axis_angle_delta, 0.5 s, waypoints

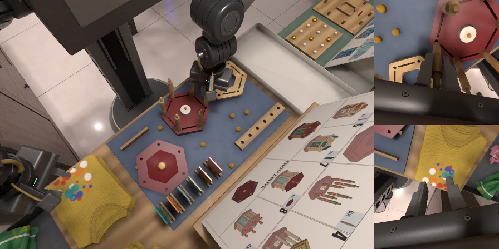R 441 -379 241, 0 0 -100, 57 -82 0, 31. L 462 79 137, 0 0 -100, -87 -50 0, 15. Base. Camera 666 -186 703, -28 23 -93, 67 74 -1

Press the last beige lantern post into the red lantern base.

right position: 0.0 0.0 0.0
left position: 0.0 -0.1 -0.8; rotation: 0.11 -0.88 0.47 0.2; gripper: 0.0
base: 0.0 0.0 0.0
